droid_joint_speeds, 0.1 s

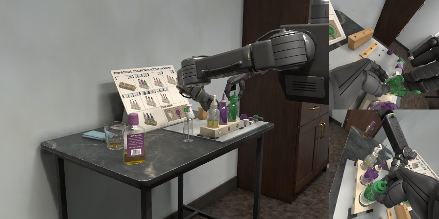R joints 112 61 -125 132 64 -34 31, 430 -135 147, 8 2 -100, 62 78 7, 20, tips 19 23 104, 19 62 106, 5 50 103, -8 34 50, -17 33 45. L joints 77 8 -98 58 139 -62 9, 465 -114 99, -85 -32 -42, -50 74 45, 14, tips 13 -26 104, 17 -53 105, 4 -53 106, -11 -53 102, -23 -55 92. Torso joints 653. Base. Camera -310 1153 397, 65 -73 -20, -75 -66 -1

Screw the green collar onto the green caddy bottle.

[-0.69, -0.02, 0.85, -0.61, 2.10, -0.79, -3.32, 0.82, 0.001, -0.032, 0.011, 0.008, 0.012, 0.000, 0.004, 0.033, 0.014, 0.000, 0.000, 0.000, 0.000, 0.010, -0.005, 0.01, 0.00, 0.00, 0.02, 0.00, 0.00, 0.02, 0.83, 0.000, 0.000, 0.000, 0.000, 0.000, 0.000, 0.000, 0.000, 0.000, 0.000, 0.000, 0.000, 0.000, 0.000, 0.000, -0.006, 0.000, 0.000, 0.00]
